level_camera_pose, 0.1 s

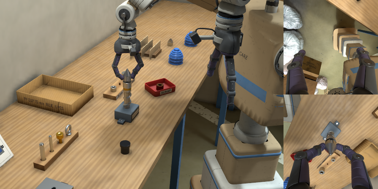R -37 579 1175, 0 100 0, -97 0 -23, 22, tips 0 -20 145, 0 19 146. L 203 408 790, 0 100 0, -15 0 99, 126, tips 0 75 146, 0 -74 147. Base. Camera 753, 1 49 87, 100 -3 0
R491645544500600500403500477022t500500500i500500500 L551602448500600500485500599126t500500500i500500500 B500500500

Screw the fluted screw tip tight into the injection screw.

R491645544500600500404500474023t500498500i500502500
